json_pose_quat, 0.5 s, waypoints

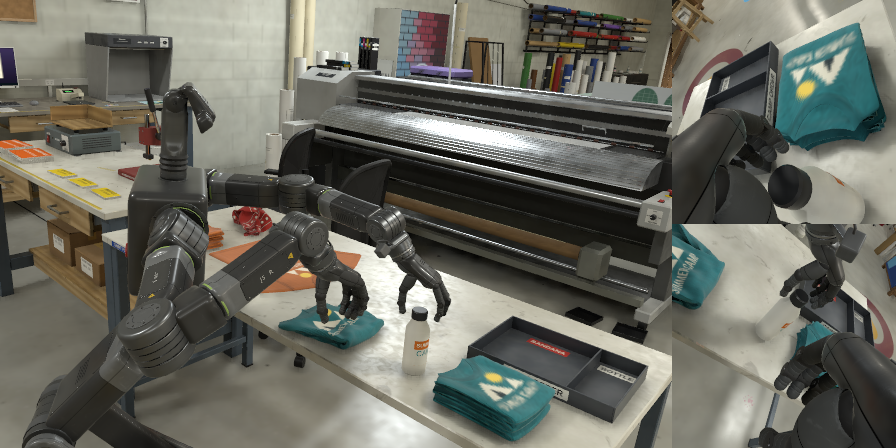R 332 -369 232, 0 0 -100, 87 48 0, 36, tips 15 21 124, 21 72 125, 4 72 125, -13 72 121, -28 75 109. L 572 -239 157, 0 0 -100, -86 52 0, 67, tips 15 -6 124, 21 -88 125, 4 -88 125, -12 -89 122, -27 -88 109. Base. Camera 63 -1424 778, 23 92 -31, 97 -22 6
{"right": {"position": [0.332, -0.369, 0.232], "rotation": [0.002, 0.508, 0.861, 0.001], "gripper": 0.036, "thumb": [0.015, 0.021, 0.124], "index": [0.021, 0.072, 0.125], "middle": [0.004, 0.072, 0.125], "ring": [-0.013, 0.072, 0.121], "little": [-0.028, 0.075, 0.109]}, "left": {"position": [0.572, -0.239, 0.157], "rotation": [0.001, -0.491, 0.871, 0.001], "gripper": 0.067, "thumb": [0.015, -0.006, 0.124], "index": [0.021, -0.088, 0.125], "middle": [0.004, -0.088, 0.125], "ring": [-0.012, -0.089, 0.122], "little": [-0.027, -0.088, 0.109]}, "base": [0.000, 0.000, 0.000]}

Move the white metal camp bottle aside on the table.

{"right": {"position": [0.332, -0.369, 0.233], "little": [-0.027, 0.074, 0.109]}, "left": {"gripper": 0.053, "thumb": [0.015, -0.013, 0.124], "index": [0.021, -0.079, 0.125], "middle": [0.004, -0.082, 0.125], "ring": [-0.012, -0.084, 0.122], "little": [-0.027, -0.081, 0.109]}}
